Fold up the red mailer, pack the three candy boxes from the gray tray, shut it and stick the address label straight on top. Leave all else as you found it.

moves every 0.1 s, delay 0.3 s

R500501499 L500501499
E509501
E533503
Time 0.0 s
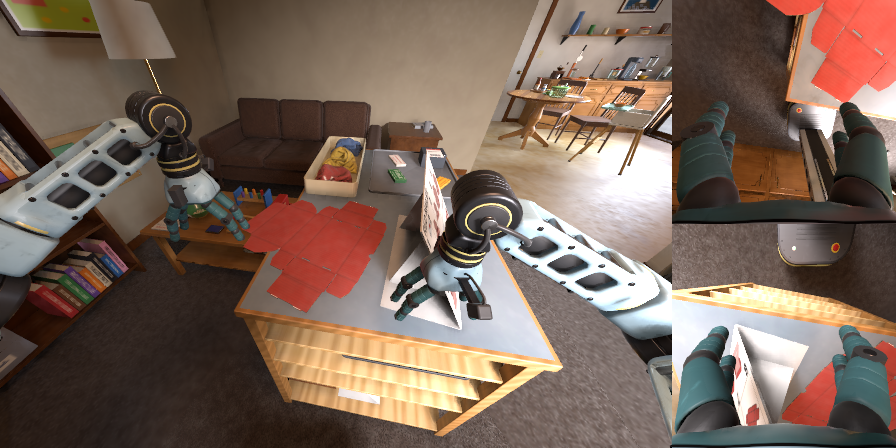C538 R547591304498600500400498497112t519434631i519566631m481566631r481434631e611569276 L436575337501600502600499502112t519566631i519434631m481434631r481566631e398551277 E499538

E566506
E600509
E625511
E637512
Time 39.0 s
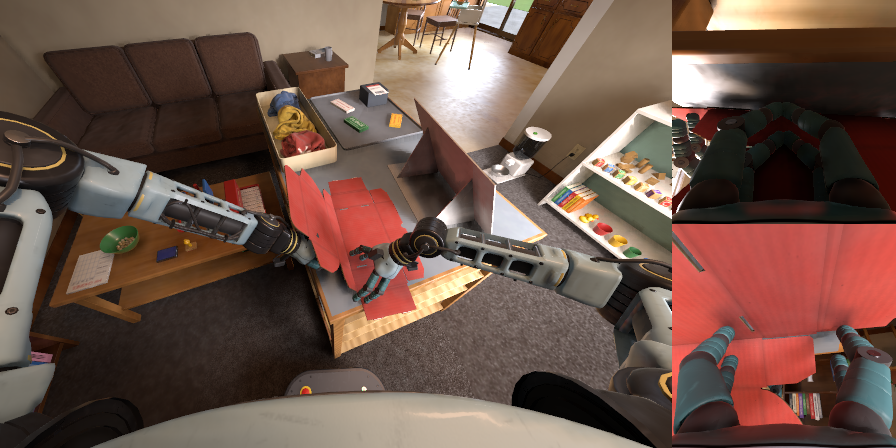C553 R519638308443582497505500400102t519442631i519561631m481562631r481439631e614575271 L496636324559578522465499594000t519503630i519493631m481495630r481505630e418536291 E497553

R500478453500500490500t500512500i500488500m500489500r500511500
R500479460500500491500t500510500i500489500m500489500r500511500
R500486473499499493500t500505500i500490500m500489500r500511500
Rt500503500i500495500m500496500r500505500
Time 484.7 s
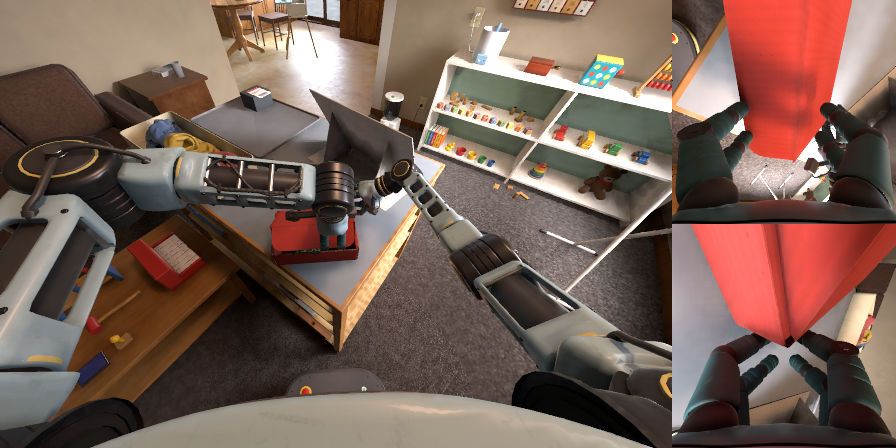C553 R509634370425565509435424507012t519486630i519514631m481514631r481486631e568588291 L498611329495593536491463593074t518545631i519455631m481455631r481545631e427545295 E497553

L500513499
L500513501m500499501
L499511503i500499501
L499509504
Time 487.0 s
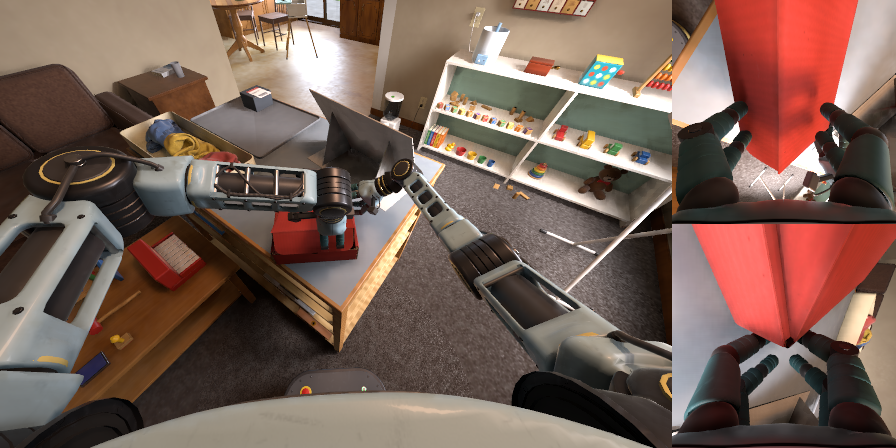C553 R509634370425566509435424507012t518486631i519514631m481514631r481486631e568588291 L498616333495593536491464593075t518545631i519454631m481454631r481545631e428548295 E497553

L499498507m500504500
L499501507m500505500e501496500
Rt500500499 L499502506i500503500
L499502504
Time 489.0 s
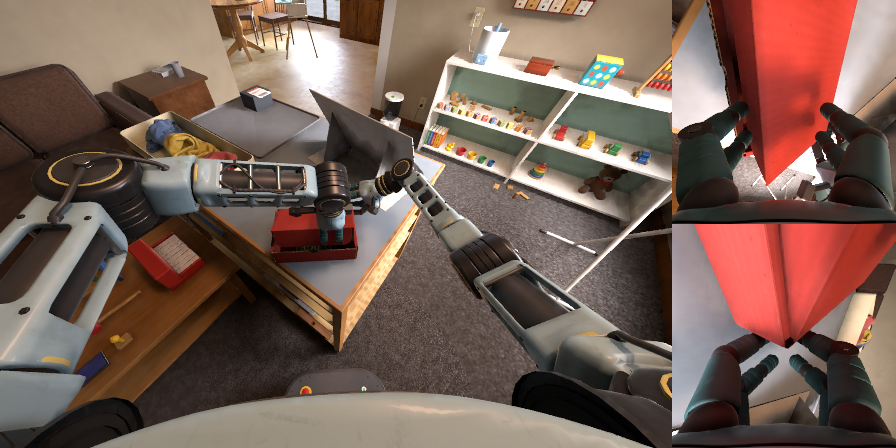C553 R509634370425566508435424506012t519486632i519514631m481514631r481486631e568588291 L497619337495594533493467594074t518545631i519456631m481455631r481545631e429549295 E497553

Rt500501500 L500507499i500501501
hold
L500503500
L500502500500499499500
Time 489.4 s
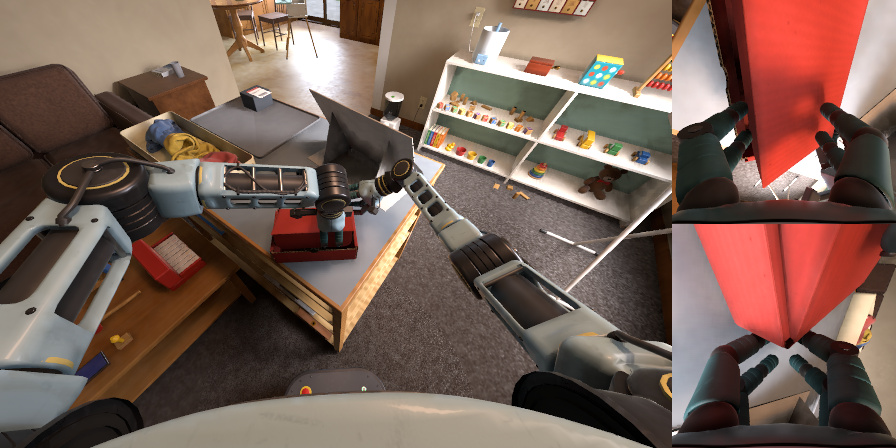C553 R509634370425566509435424507012t519486631i519514631m481514631r481486631e568588291 L497622337495595530493469595074t518545631i519455631m481455631r481545631e430551295 E497553

hold
Li500502500
hold
L500501499500500500500m500504500
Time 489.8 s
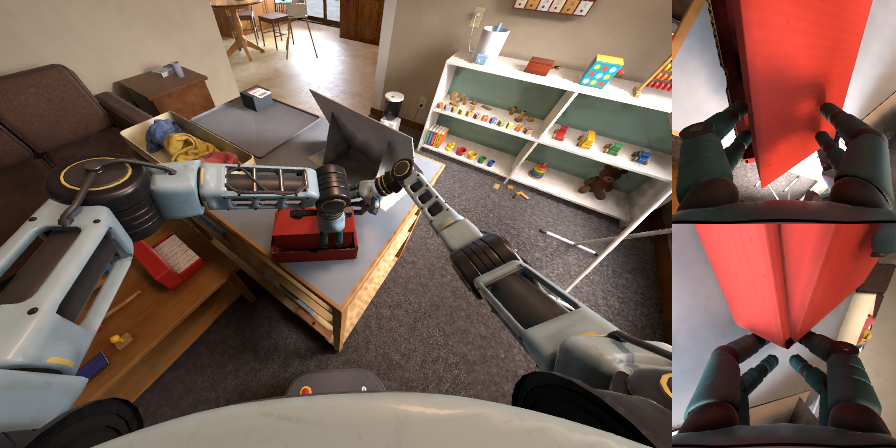C553 R509634370425566509435424507012t518486631i519514631m481514631r481486631e568588291 L497622337496595530492470595074t518545631i519455632m481455631r481545631e430551295 E497553

L500501499498500500500
Rt501501499 L500500498496501500500i500501499
L500500497494501499500
L500499495494501499500
L500499493495500500500i500502500
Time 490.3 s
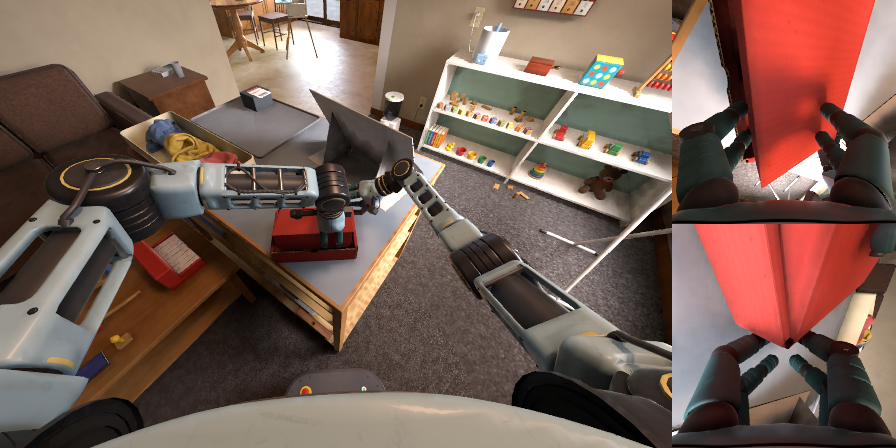C553 R509634370425566508435424507012t518486631i519514631m481514631r481486631e568588291 L497622337496596528492472596074t518545631i519455632m481455631r481545631e430552295 E497553

L500500490496500500500
Rt500501500 L501500489
L501501488498500500500
L501502488t501499500i500499500m500501500
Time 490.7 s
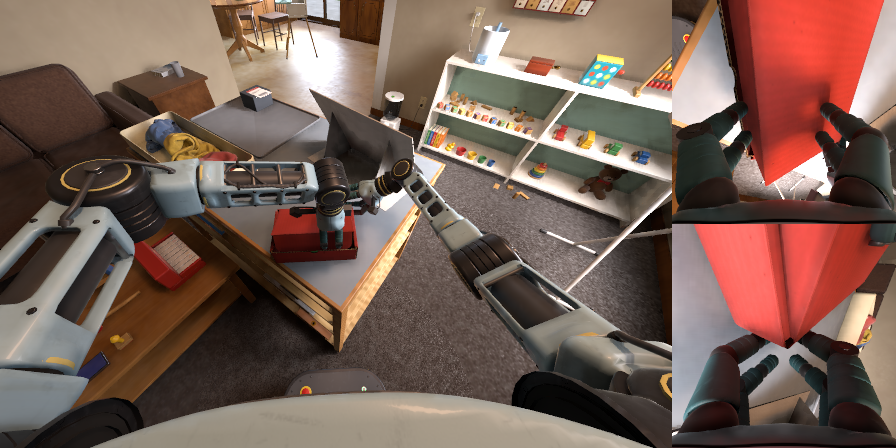C553 R509634370425566508435424507012t519486631i519514631m481514631r481486631e568588291 L497622335497598522493478597074t518545631i519455631m481455631r481545631e430552295 E497553

Rt500500501 L500504488499500500500t501498500m500499500r500498500
Rt500499501 L500505489m500498500
L500507490t500497500m500498500
L500509491t500496501m500498500r500497501
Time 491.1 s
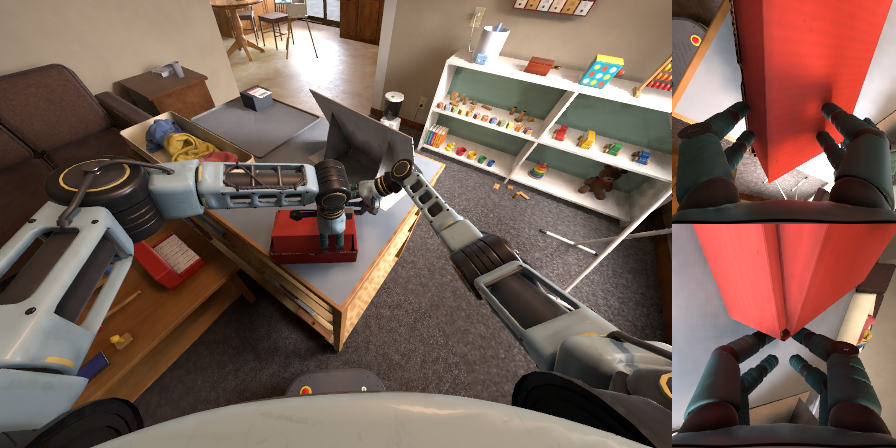C553 R509634370425566508435424507011t519487631i519514631m481514631r481486631e569588291 L498622332497598520493480598075t519547631i519456631m481458631r481546631e430552295 E497553

L500511492498500500500t500495501
L500512495t500495501r500496501
L500511496
L499510497t500495500
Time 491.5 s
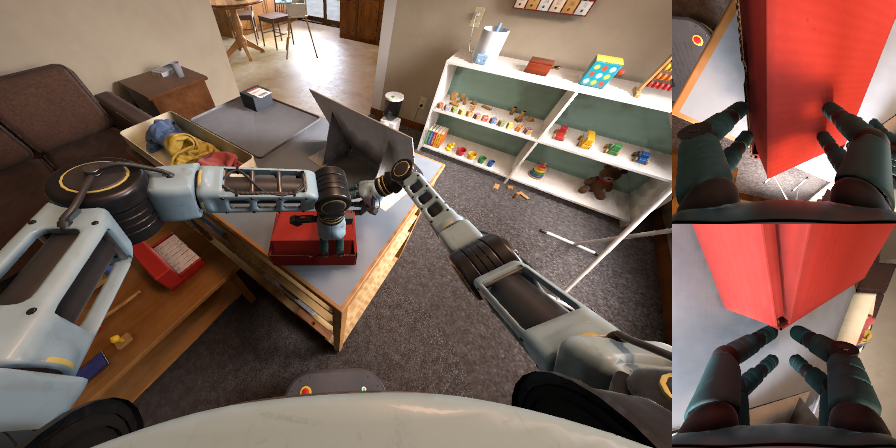C553 R509634370425565509435424507012t519486631i519514631m481514631r481486631e569588291 L498623330497598520493480598076t519547631i519455631m481456631r481547631e429552295 E497553

L499510498r500496500
hold
Lt500496500r500496500
Lm500502500
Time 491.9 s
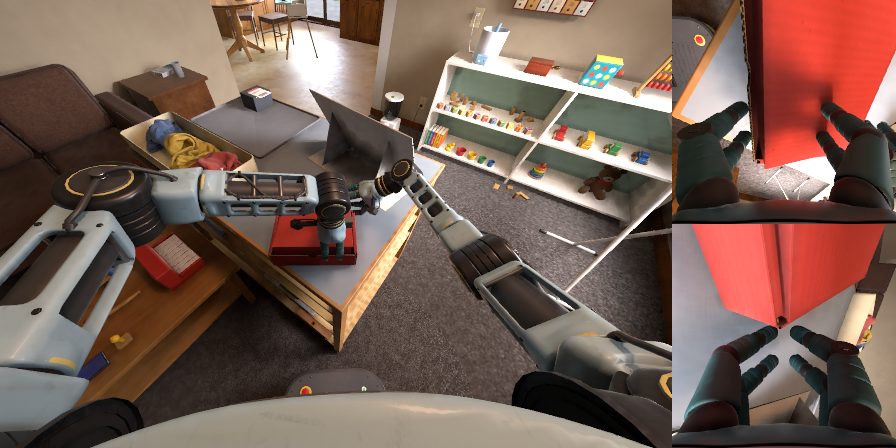C553 R509634370425566509435424507012t519486631i519514631m481514631r481486631e569588291 L498626329497598519493481598074t519546631i519455631m481454631r481546631e429554295 E497553

hold
Lm500503501
Lt499497501
L500502500m500504501
L500502501m500504500
L500503503r500497501
L500503504
L500503505t500498500m500505500
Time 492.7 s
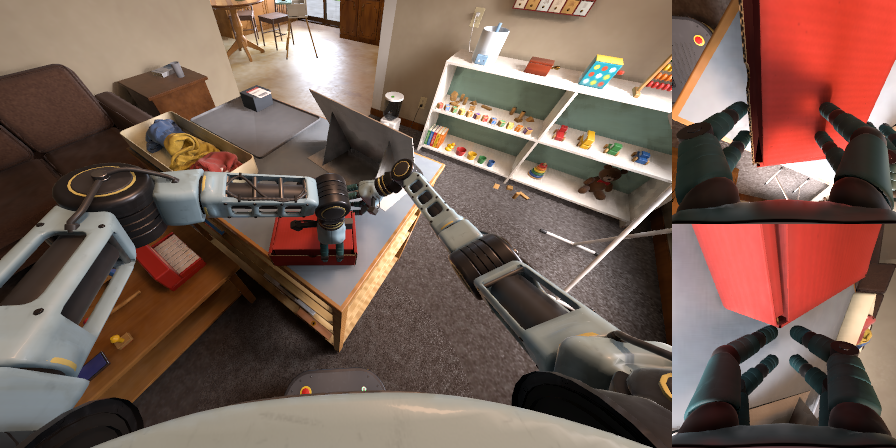C553 R509634370425566509435424507012t519486631i519514631m481514631r481486631e569588291 L498627329497598519493480598073t518544631i519455631m481453631r481544631e430554295 E497553

L499503506t500499500m500506500r500499500
L499503506i500502501
L499502506m500506500
L499502506t501500500r500499500
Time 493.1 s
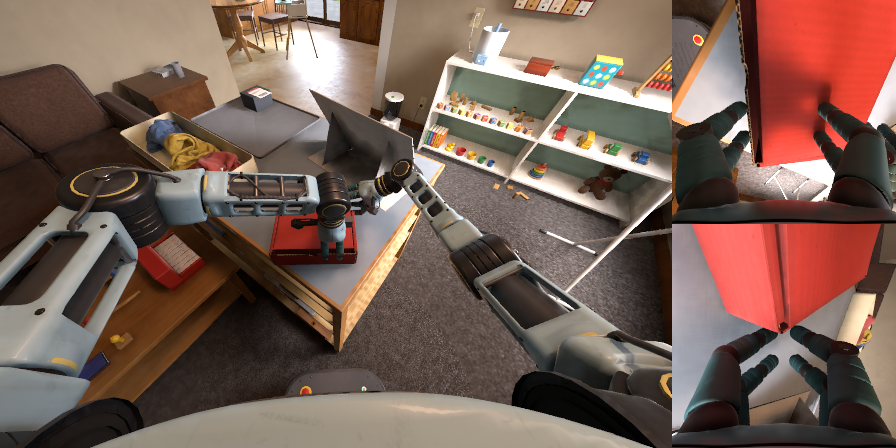C553 R509634370425565509435424507012t519486631i519514631m481514631r481486631e568588291 L498627330497598519493481598073t518543632i519454631m481453631r481543632e430555295 E497553

L499502506i500501500r500500499
L499502506t500501500
L499503506
L499503506t500501499r500501500
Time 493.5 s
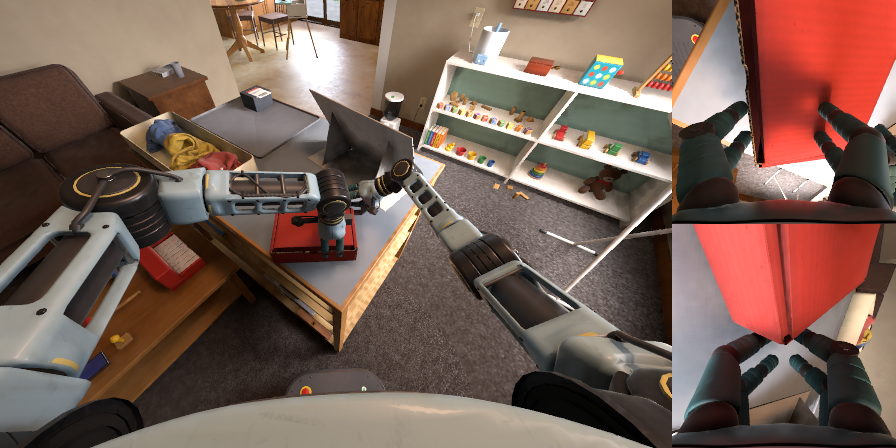C553 R509634370425565509435424507012t519486631i519514631m481514631r481486631e568588291 L498627332497598519493481598072t519544631i519455632m481455631r481544631e431555295 E497553

Rt500500499 L499504505
L500505504m500506501
L500505503t500502500m500507501r500502501
Li500503500
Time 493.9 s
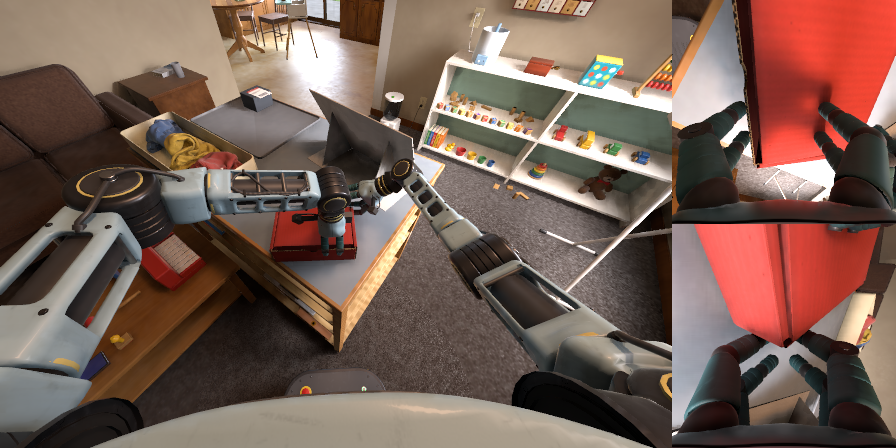C553 R509634370425565509435424507012t519486631i519514631m481514631r481486631e568588292 L498627334497598519493481598074t519544631i519454631m481454631r481544631e431555296 E497553

Lm500508501
L499504502r500502500
Lt500500501i500503500m500508501r500503500
Li500503500m500508501
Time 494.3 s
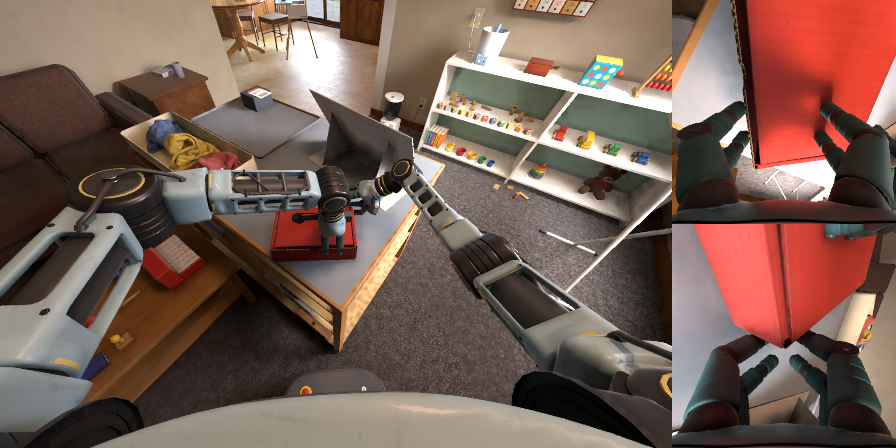C553 R509634371425565509435424507012t518486631i519514631m481514631r481486631e568588292 L498628335497598519493481598075t519545631i519454631m481453631r481544631e432556296 E497553

Rt500500501 Lt500499500
R501500499 Li500503500
R504499500
R509497500 Li500503500m500508500
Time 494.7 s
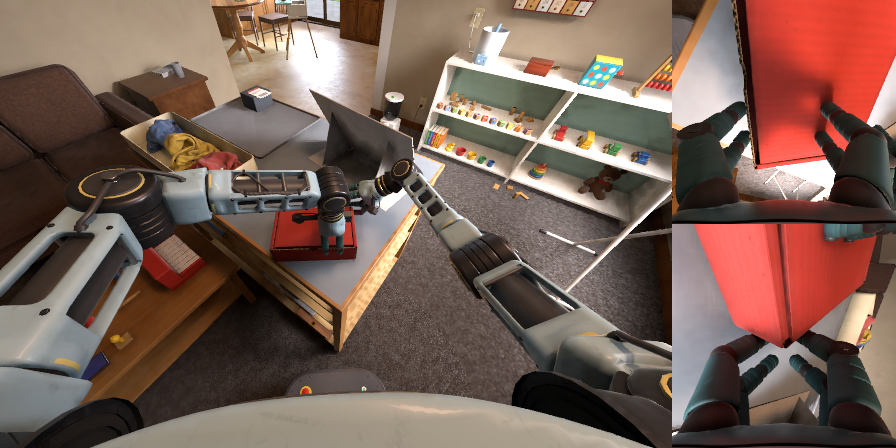C553 R509634371425565509435424507012t518486631i519514631m481514631r481486631e568588292 L498628335497598519493481598075t519546631i519454631m481454631r481545631e431556296 E497553

R514495501500501500500 Li500503500
R518494501500502500500 Lm500508500
R520494501500503500500t500500499
R521494500500503500500 Lr500499500
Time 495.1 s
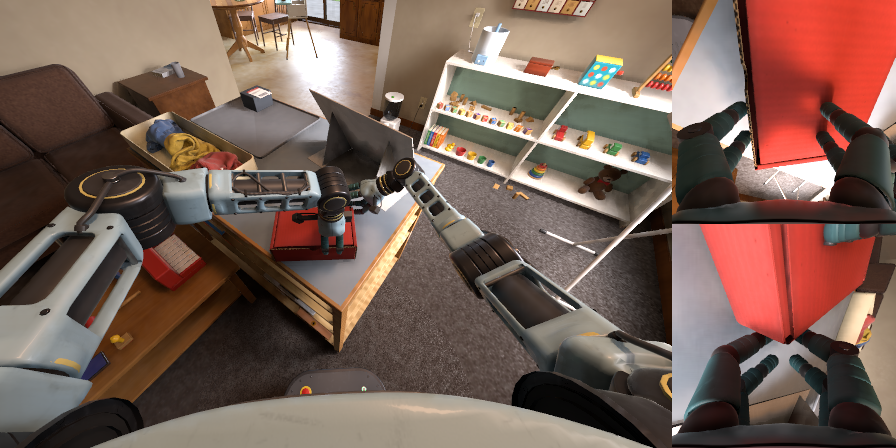C553 R511633371425565509435424507012t518486632i519514631m481514631r481486631e569588292 L498628335497598519493481598074t519545631i519455631m481455631r481547631e432556296 E497553

R521494499500504500500 Lm500506500r500498500
R519495498500504500500
R515496498 Lt499498500i500501500m500505500r500497500
R512497494 L499502499t499498501i500500501
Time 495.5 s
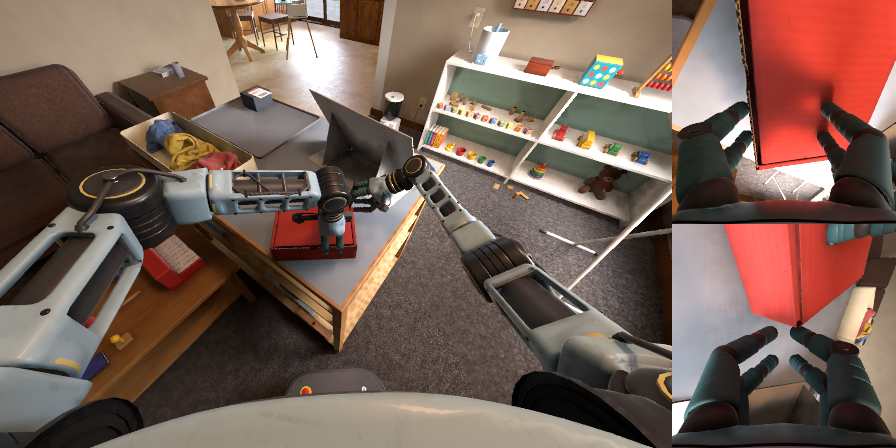C553 R518631371425566511435425509012t518486631i519514631m481514631r481486631e573589290 L498628335497598519493481598073t519546631i519456631m481457631r481547631e432556296 E497553

R510495488500500499500 L499500498e501495501
R510492479500498498500 L500496496m500504501r500497501
R512489468500495496500 L500492494i500499500r500497501
R514486459501494495500 L500488493t500498500m500503500r500498500
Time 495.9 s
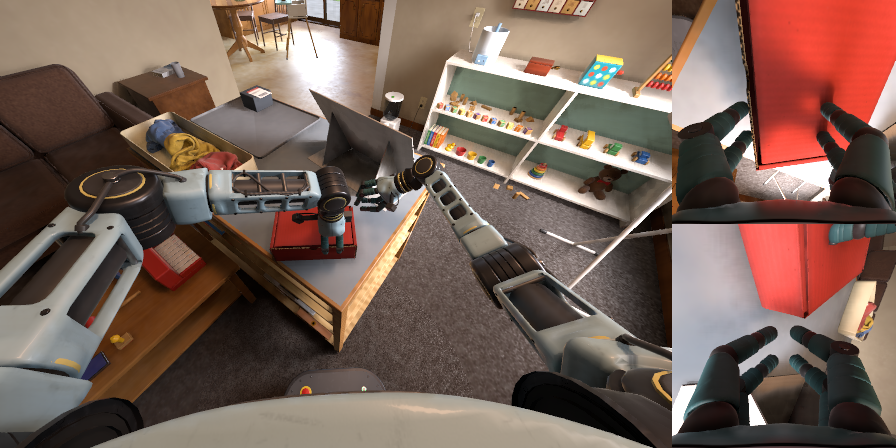C553 R523629370426566514435425511012t518486631i519514631m481514631r481486631e578590288 L498628335497598519493481598074t518546631i519456631m481457631r481547631e432556296 E497553

R514485454501493495500 L499486493t501500500m500501500r500500499
R514485452501493495500 L499486494m500497500
R513485452500494494500 L499486494m500496500r500501500
R512486453500495493500e531495475 L499486495m500496499
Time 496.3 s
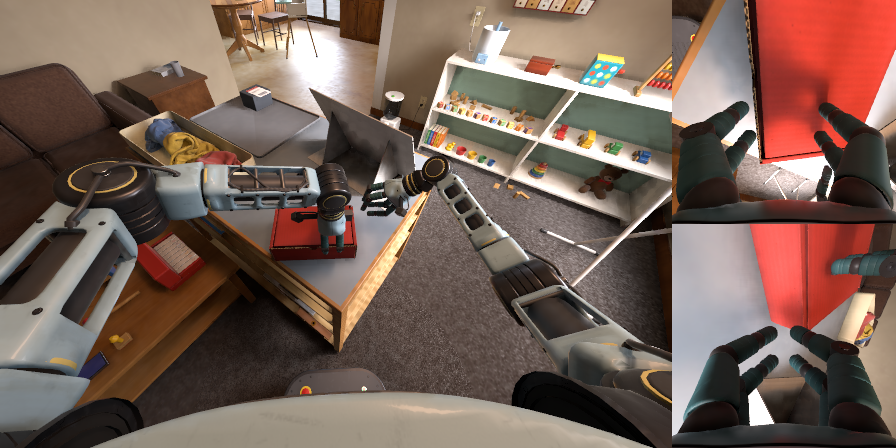C553 R527625360429569511431428507012t518486631i519514631m481514631r481486631e586593281 L498624333497598519493481598072t518544632i519455631m481460632r481544631e431553295 E497553

R511487452500496493500 L500485496
R510487452501496493500 L500486497
R510488451501496493500 L500488498m500499500
R510488451501496493500 L499492498
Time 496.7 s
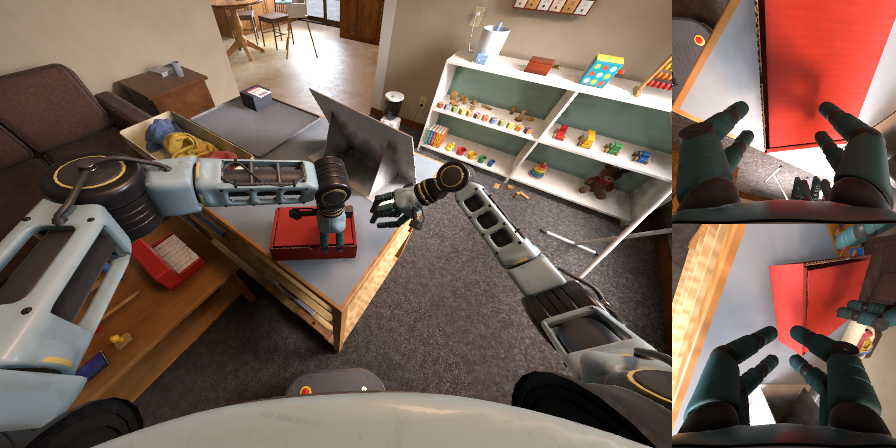C553 R532620345433574509426433503012t518486631i519514631m481514631r481486631e598594272 L498620332497598519493481598073t519544632i519455631m481456631r481545631e430551295 E497553

R510489451501497492500
R509489451501497492500
R509490451501497492500
R507491454500497493500
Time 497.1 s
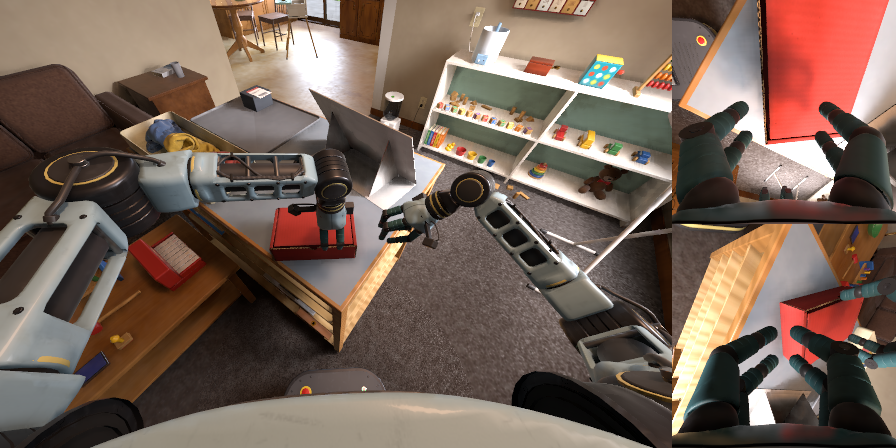C553 R536616329439579508421439499012t518486631i519514631m481514631r481486631e608592263 L498616331497598519493481598073t519544632i519455631m481455631r481545631e429549295 E497553

R505493462500497495500
R503495473500497496500
hold
R500499493
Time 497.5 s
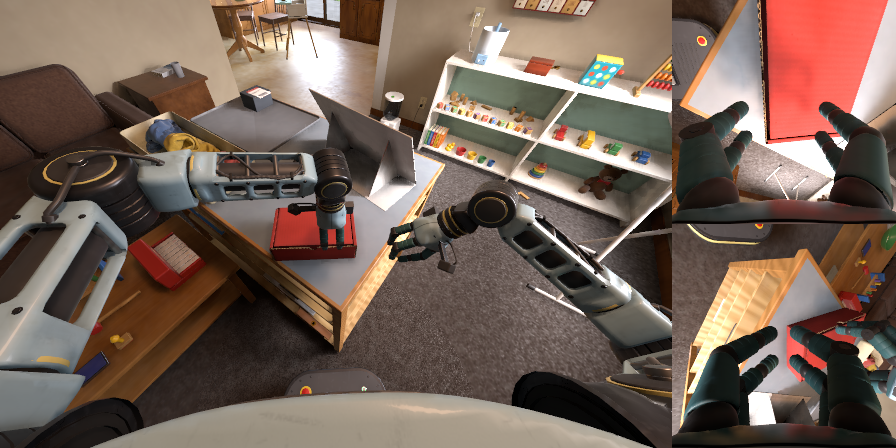C553 R539613314446584508416447495012t518486631i519514631m481514631r481486631e617585254 L498616331497598519493481598073t519544632i519455631m481455631r481545631e429549295 E497553

hold
hold
hold
L498497499504500500500t500490500i500511500m500512500r500488500
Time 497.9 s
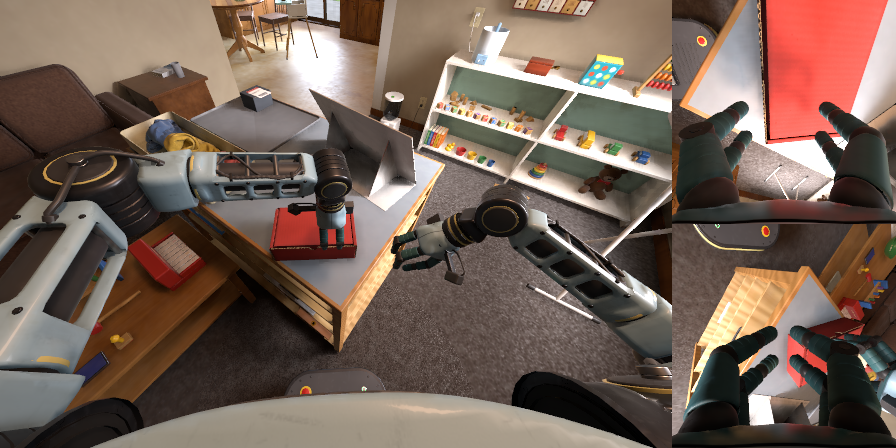C553 R540612309448585507414449494012t518486631i519514631m481514631r481486631e620582251 L498616331497598519493481598073t519544632i519455631m481455631r481545631e429549295 E497553

L496493500508500500500
L493487501514500501500t500489500i500511500m500512500r500488500
L491483502519500501500t500488500i500512500m500512500r500488500
L490481501522500501500t500495500i500505500m500504500r500496500
L489481501523500501500t500493498i500510498m500510498r500490498
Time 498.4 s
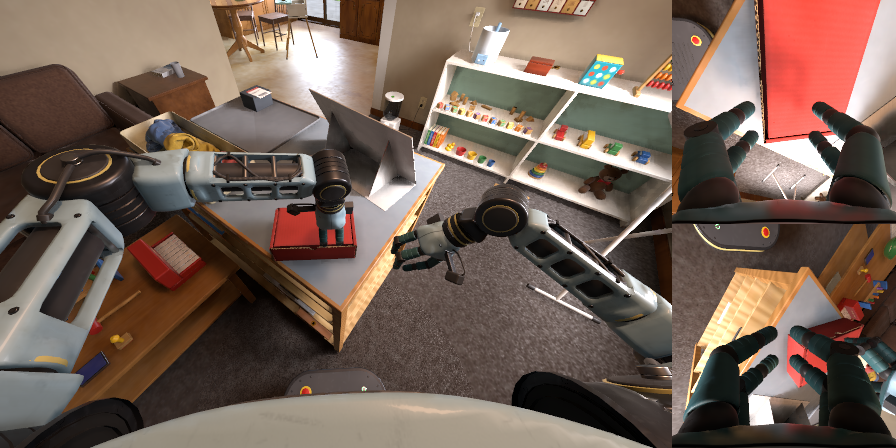C553 R540612309448585507414449494012t518486631i519514631m481514631r481486631e620582251 L497614332497597524493476597056t519536632i519463631m481464631r481536631e428548295 E497553

L490483501523500501500t500496500i500505500m500505500r500495500
L489486502522500502500t500493498i500509498m500509498r500491498
L490488502522501502500t500487497i500518495m500518495r500482495
L489491502522501502500t499500500i500500501m500500501r500501500
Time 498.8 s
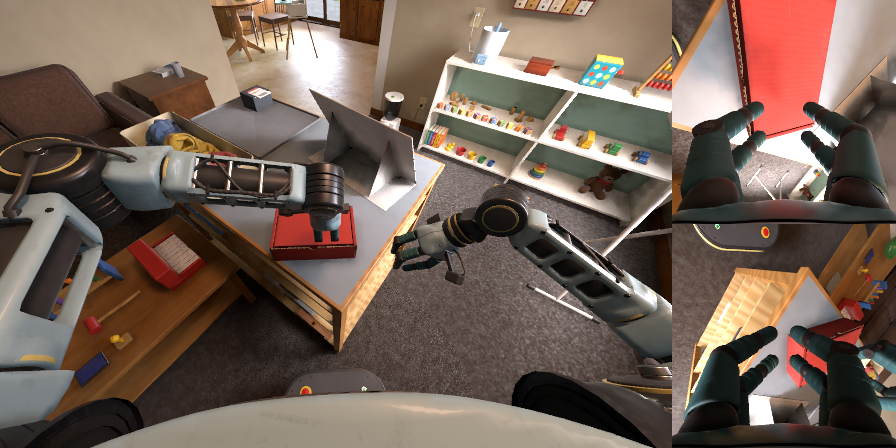C553 R540612309448585507414449494012t518486631i519514631m481514631r481486631e620582251 L494608333495588547494453588037t519526631i519473631m481473631r481526631e424544294 E497553

L489494502523502501500t500504502i500496502r500505502
L488496502522504499500t500507502e492496496
L487499501522507498500
L485500501521509498500t500501500i500498500m500498500
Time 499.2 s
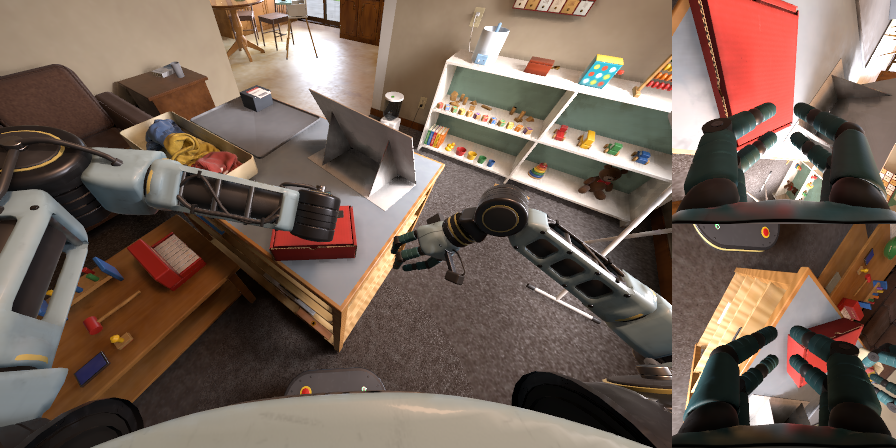C553 R540612309448585507414449494012t518486631i519514631m481514631r481486631e620582251 L491603335494574567496432573021t518519630i519482630m481482629r481517629e422541293 E497553

L483501500520510498500r500501500
L482501499520510498500
L482501497520511497500
L482502496520511497500e473513487
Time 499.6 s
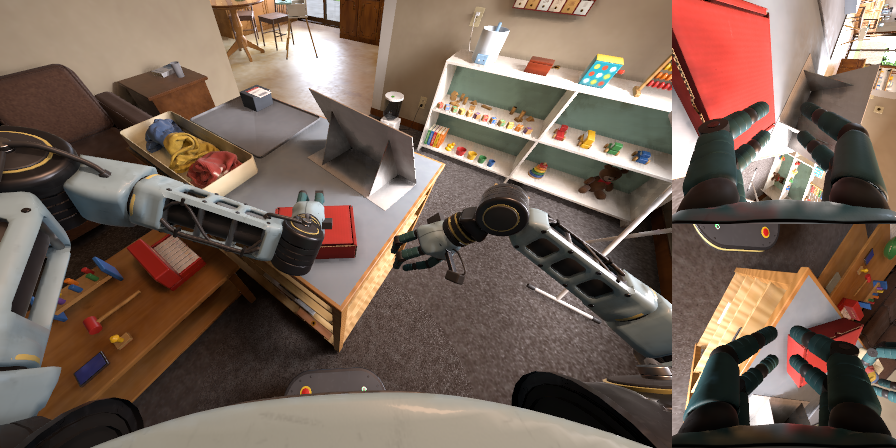C553 R540611309448585507414449494012t518486631i519514631m481514631r481486631e620582251 L487602336501555584499416555031t519524631i519477631m481476631r481524631e418540291 E497553

R500501499 L483502494520511497500e470520484
Re499501502 L484503493520511498500e470526482
L486503492520511498500e470527479
L488502491519512497500e471525477
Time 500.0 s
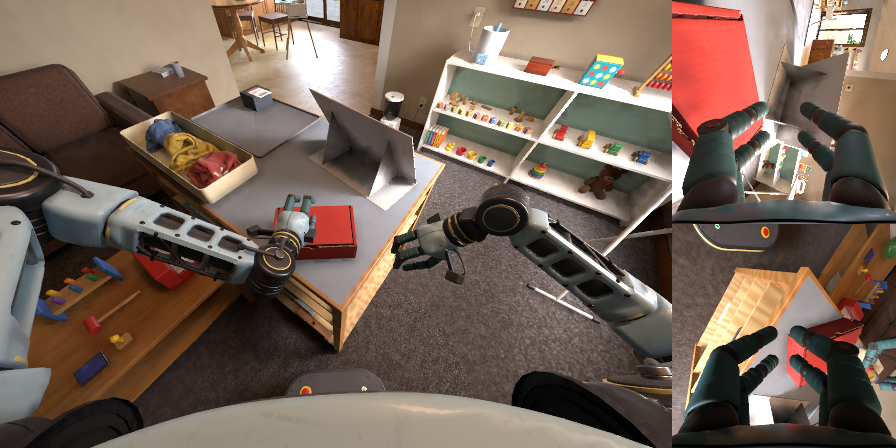C553 R540611309448585507414449494012t518486631i519514631m481514631r481486631e620582251 L482602337513534593502406534032t519524631i519476631m481476631r481524631e410543288 E497553

L490502488514515497500e468518471
L492504485509519497500e465511465
L493504483505522498500e464506460
L494506480504523498500e466504458
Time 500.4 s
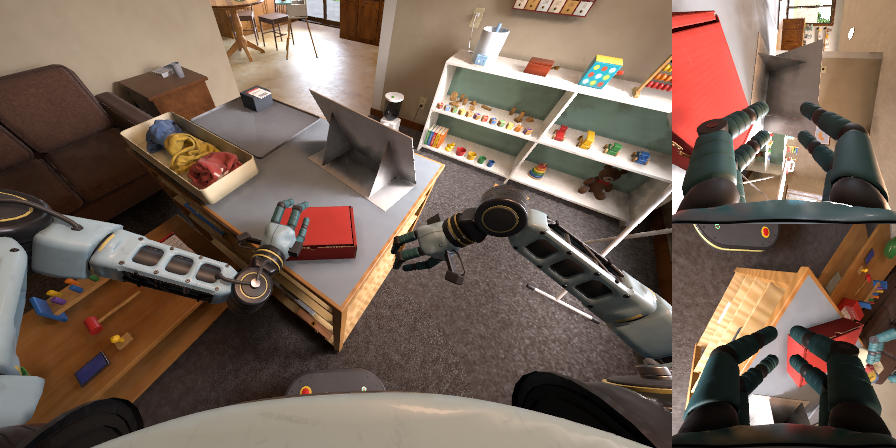C553 R540612309448585507414449494012t518486631i519514631m481514631r481486631e620582251 L478602334526513596503401513032t519524631i519476631m481476631r481524631e400552282 E497553

L495507477503523498500e470505458
L496507475503523498500e474505459
L497509472503523498500
L498510470503523498500e483505466
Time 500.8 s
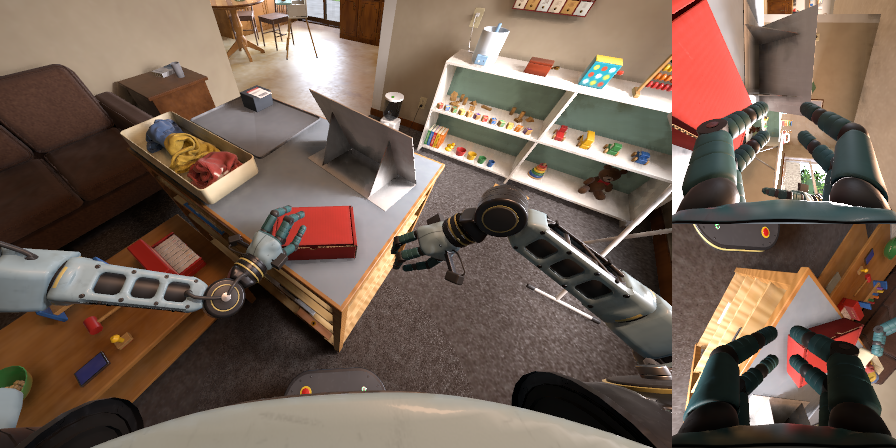C553 R540612309448585507414449494012t518486631i519514631m481514631r481486631e620582251 L477602329548506587502400506032t519524631i519476631m481476631r481524631e390556270 E497553

L499511467503523499500e487505469
L500512466502523499500e490505473
L500512469502520499500
L501510476501516499500e496503488
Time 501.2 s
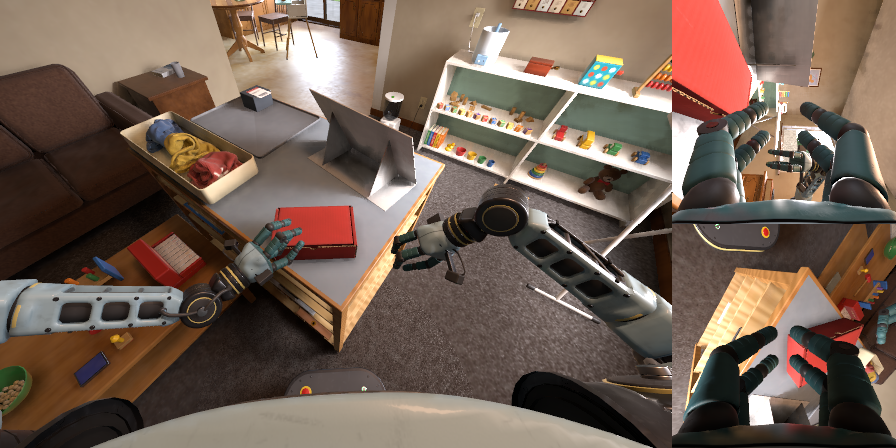C553 R540612309448585507414449494012t518486631i519514631m481514631r481486631e620582251 L477604319569501573500400502032t519524631i519476631m481476631r481524631e382558258 E497553

L501507485501510500500
hold
hold
hold
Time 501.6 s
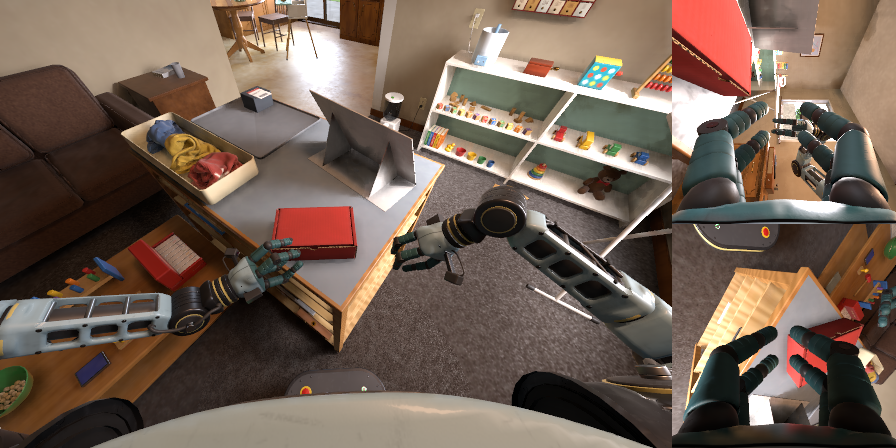C553 R540612309448585507414449494012t518486631i519514631m481514631r481486631e620582251 L478608310583499556499400500032t519524631i519476631m481476631r481524631e380560251 E497553

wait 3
L501500500
hold
L501500500
hold
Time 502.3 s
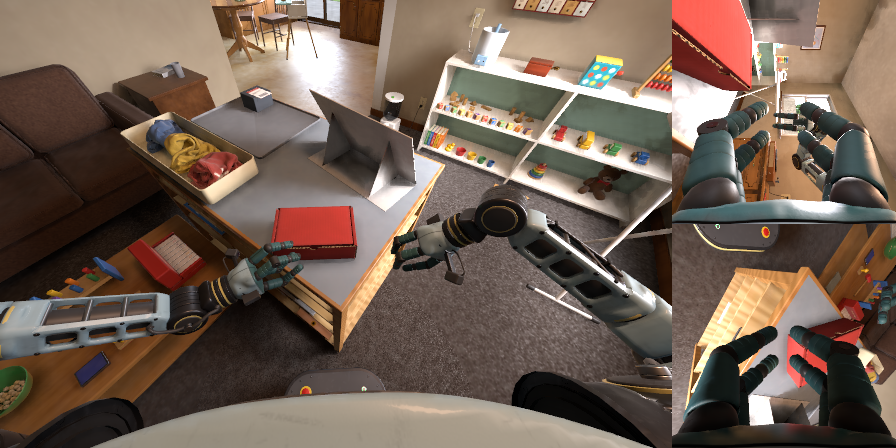C553 R540612309448585507414449494012t518486631i519514631m481514631r481486631e620582251 L478608308584499554500400499032t519524631i519476631m481476631r481524631e380560250 E497553

hold
B500498502
B498492507
B496483515
B494474523
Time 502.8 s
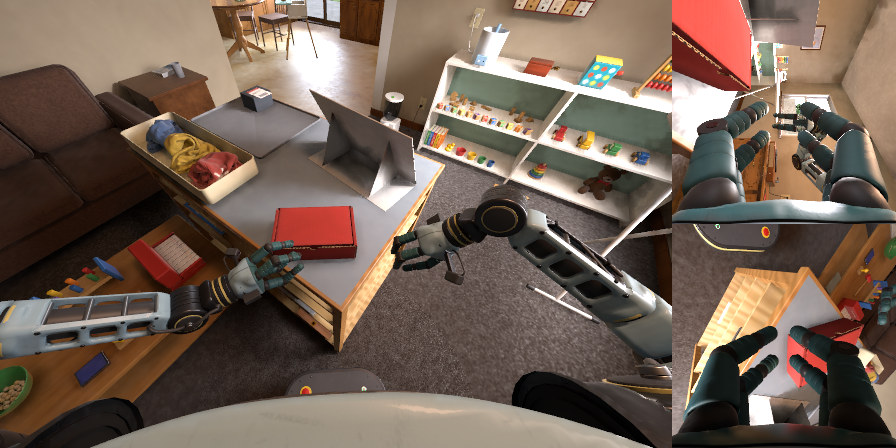C553 R540612309448585507414449494012t518486631i519514631m481514631r481486631e620582251 L478608309584499554500400499032t519524631i519476631m481476631r481524631e380560250 E497553

B493465530
B492457537
B491450544
B490444550
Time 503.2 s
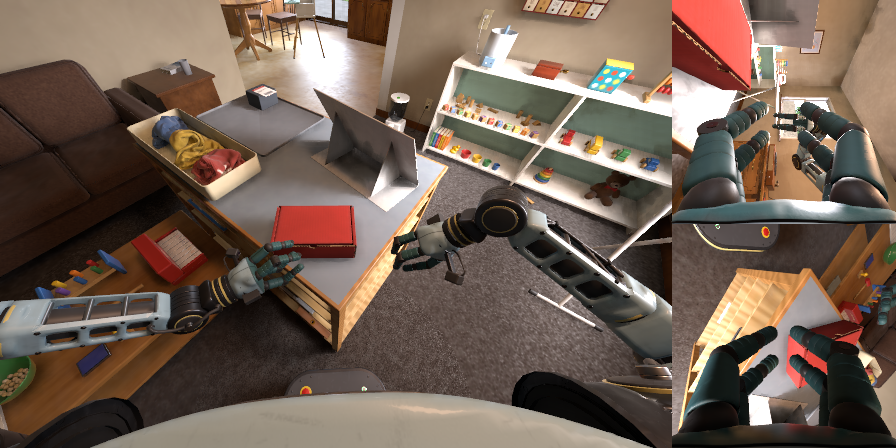C553 R541612309449586507414449494012t518486631i519514631m481514631r481486631e621582251 L479608309584499554499400499032t519524631i519476631m481476631r481524631e381560250 E497553

B489438554
B488434557
B488431560
B488430562
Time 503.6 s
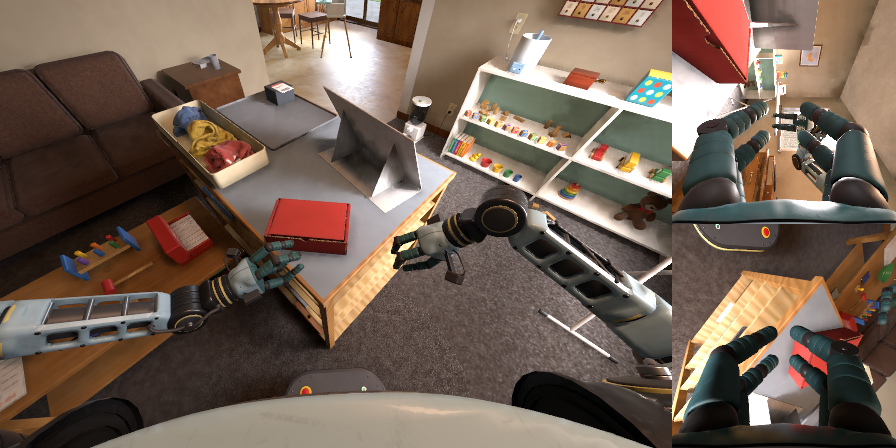C553 R541612309449586507414449494012t518486631i519514631m481514631r481486631e620582251 L478608309584499554500400499032t519524631i519476631m481476631r481524631e380560250 E497553

B488429562
B488429562
B489431560
B489435557
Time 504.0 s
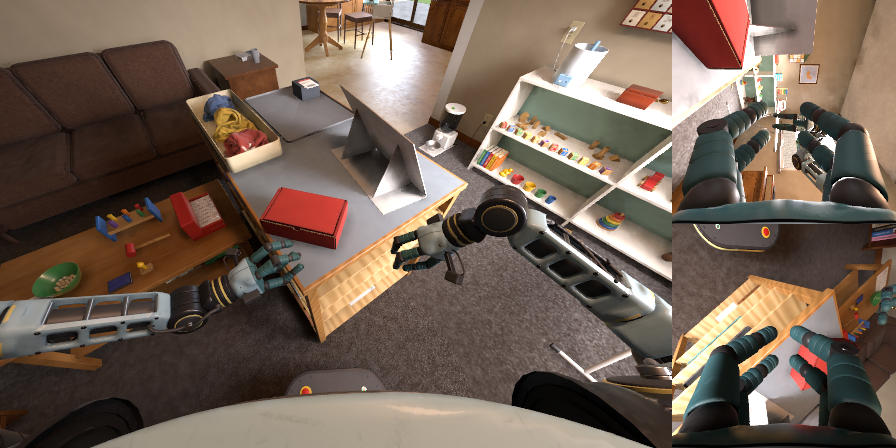C553 R540612309448585507414449494012t518486631i519514631m481514631r481486631e620582252 L478608309584499554500400499032t519524631i519476631m481476631r481524631e380560251 E497553

B489439553
B490445549
B491451543
B492459536
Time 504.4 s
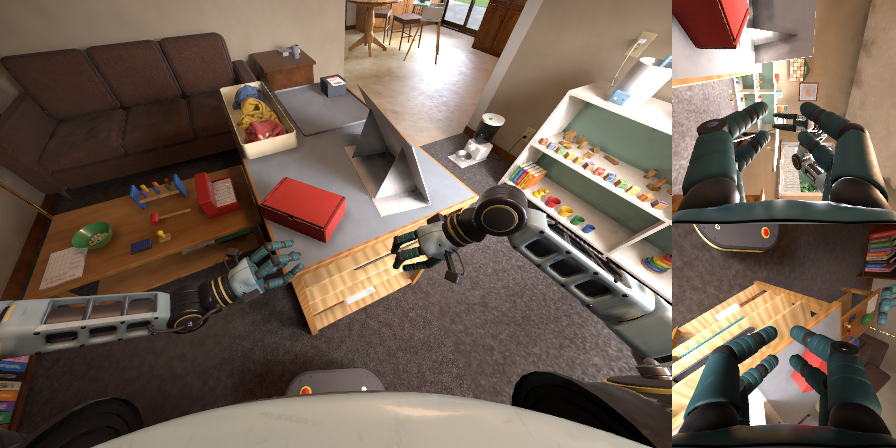C553 R540611309448585507414449494012t518486631i519514631m481514631r481486631e619582252 L478607309584499554500400499032t519524631i519476631m481476631r481524631e379560250 E497553

B493467529
B495475522
B497484514
hold
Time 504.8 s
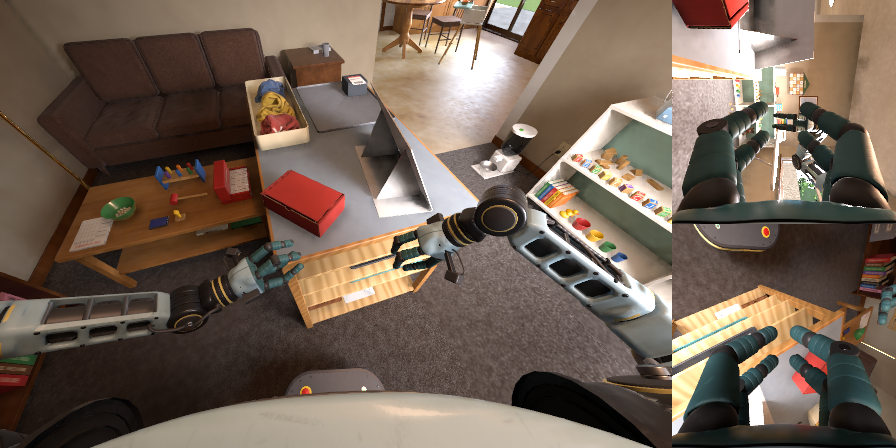C553 R540612309448585507414449494012t518486631i519514631m481514631r481486631e619582252 L478608309584500554500400499032t519524631i519476631m481476631r481524631e379560251 E497553

B500496502
B500492502
B501484504
B502477505
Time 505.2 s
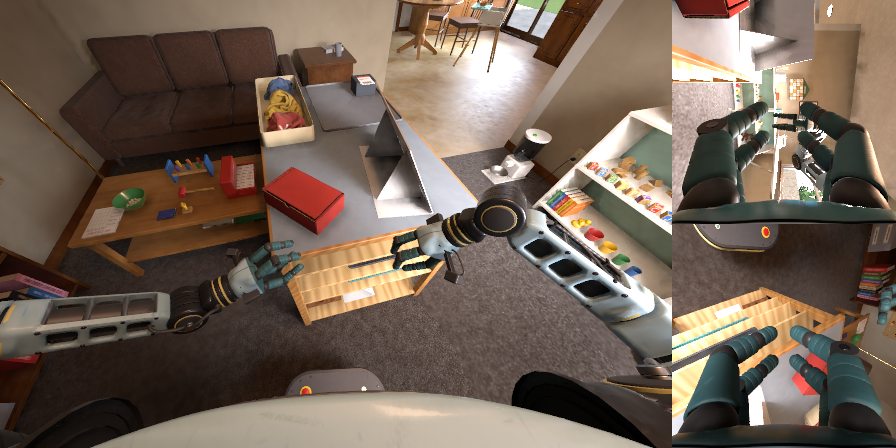C553 R540612309448585507414449494012t518486631i519514631m481514631r481486631e619582252 L478608309584500554500400499032t519524631i519476631m481476631r481524631e379560250 E497553

B503470507
B503465509
B503459511
B504454512
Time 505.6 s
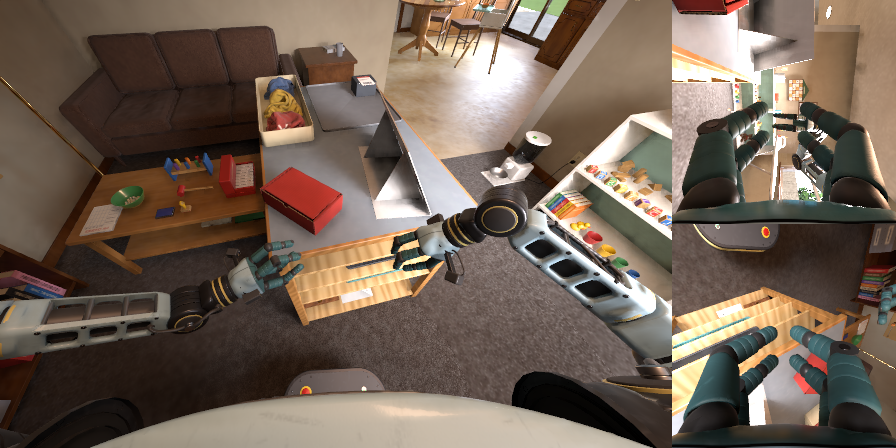C553 R541612309449586507414449494012t518486631i519514631m481514631r481486631e621582252 L479608309584499554499400499032t519524631i519476631m481476631r481524631e381560251 E497553

B504448513
B505444514
B505439515
B506436516
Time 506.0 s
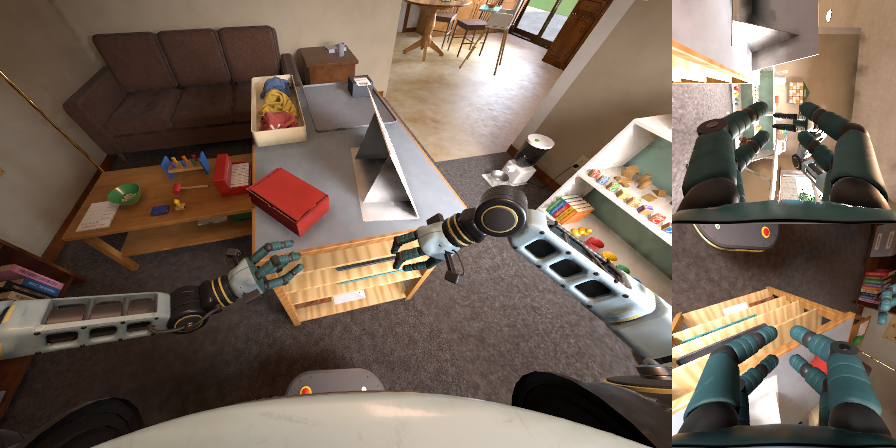C553 R541612309449586507414449494012t518486631i519514631m481514631r481486631e621582251 L478608309584499554499400499032t519524631i519476631m481476631r481524631e381560250 E497553

B506433517
B506431518
B506428518
B507427518
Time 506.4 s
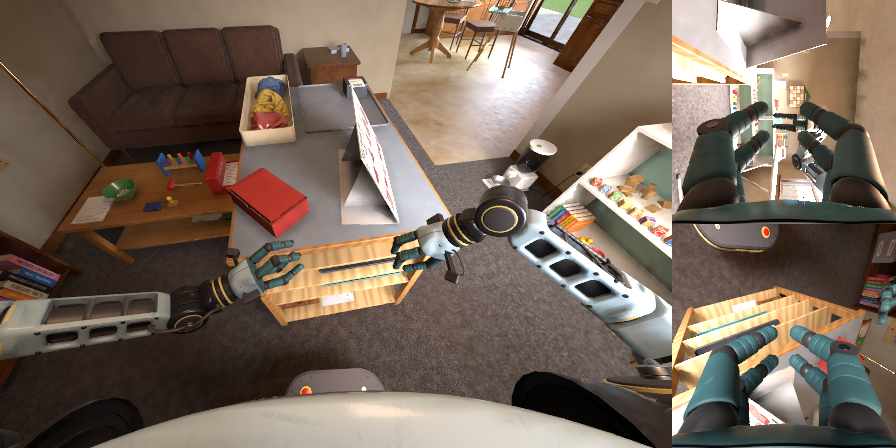C553 R540612309449585507414449494012t518486631i519514631m481514631r481486631e620582251 L478608309584499554500400499032t519524631i519476631m481476631r481524631e380560250 E497553

B507427518
B507427519
B507427519
B506429518
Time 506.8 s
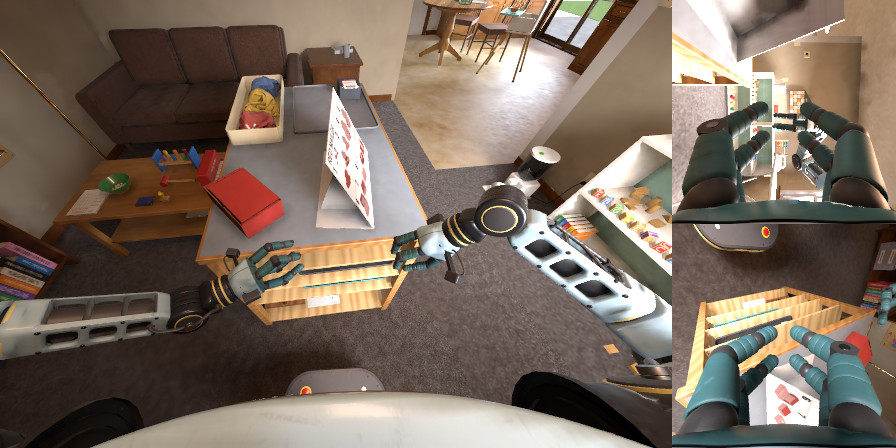C553 R540612309448585507414449494012t518486631i519514631m481514631r481486631e620582252 L478608309584499554500400499032t519524631i519476631m481476631r481524631e380560250 E497553

B506431517
B506433517
B506436516
B505440515
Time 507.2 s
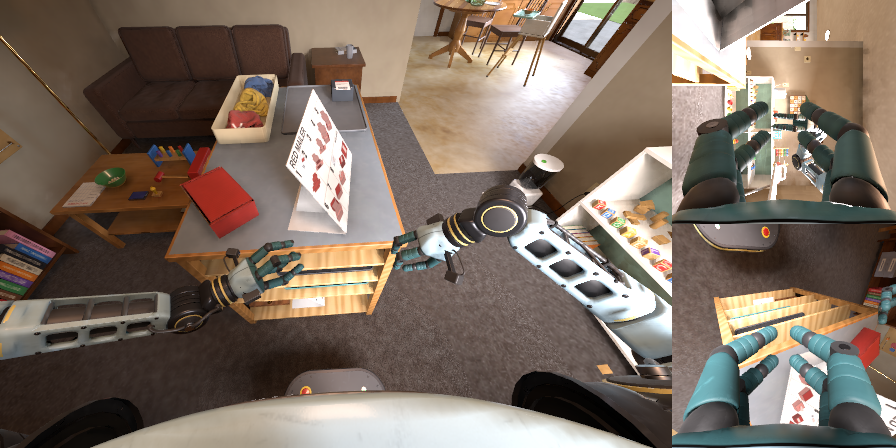C553 R540612309448585507414449494012t518486631i519514631m481514631r481486631e620582251 L478608309584499554500400499032t519524631i519476631m481476631r481524631e380560250 E497553

B505445514
B504449513
B504455512
B503460510
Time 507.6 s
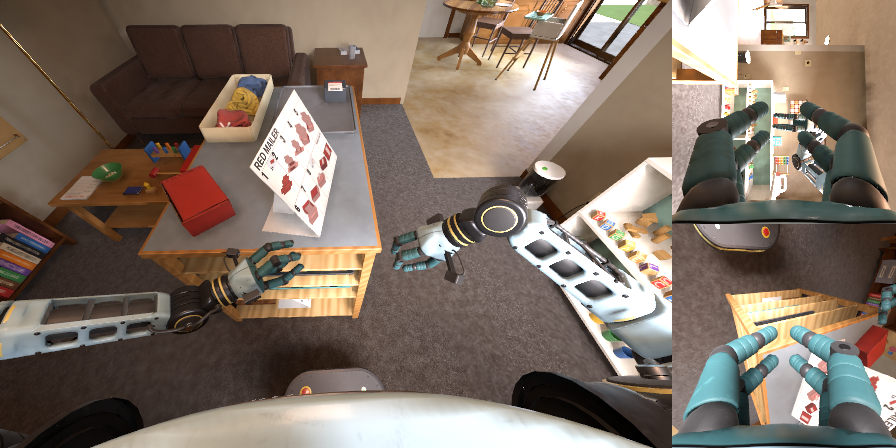C553 R540612309448585507414449494012t518486631i519514631m481514631r481486631e619582251 L478608309584500554500400499032t519524631i519476631m481476631r481524631e379560250 E497553

B503466508
B502472507
B502479506
B501485504
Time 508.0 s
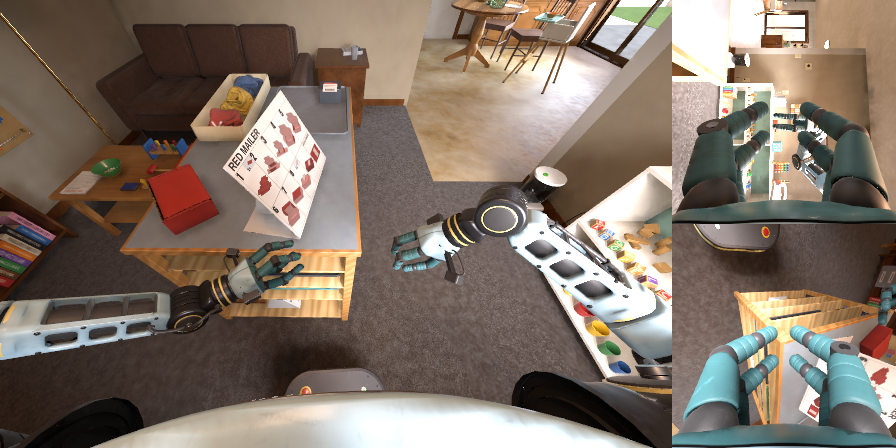C553 R540612309448585507414449494012t518486631i519514631m481514631r481486631e619582251 L478608309584500554500400499032t519524631i519476631m481476631r481524631e379560250 E497553

B501492502
B500496502
B501495505
B502489510
